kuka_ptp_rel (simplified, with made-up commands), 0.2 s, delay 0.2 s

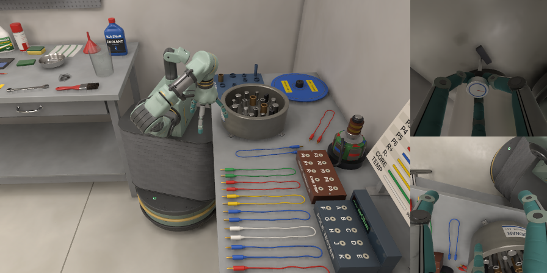R joints 166 51 -118 98 -112 162 66, 289 -318 985, 0 0 -100, 0 100 0, 142, tips 0 -82 147, 71 41 147, -71 41 147. L joints 0 55 -59 66 -126 55 -67, 113 493 129, -31 -2 -95, 48 -87 -13, 15, tips 0 16 145, 14 -8 145, -13 -7 145. Torso joints 7. Base. Camera 576 -1293 1707, -23 75 -63, 96 27 -2

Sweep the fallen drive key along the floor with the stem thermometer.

L: PTP_REL {A1 -0.53, A2 0.21, A3 -0.08, A4 1.04, A5 -0.68, A6 -0.28, A7 1.27}
L: GRIP(0.3)
